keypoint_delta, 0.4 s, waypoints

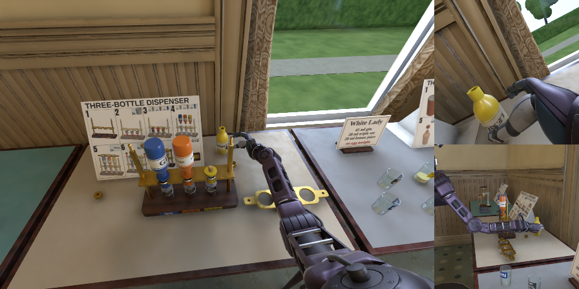R 60 538 595, -86 37 35, 37 0 93, 70, tips 13 -2 105, 20 81 106, 5 80 105, -8 33 55, -18 33 50. Base. Head -23 43. Camera 616, 0 68 73, 100 0 0

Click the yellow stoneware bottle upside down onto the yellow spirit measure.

R462516513497500492501500506t500496500i500503500m500504500r500500500l500500501 B500500500
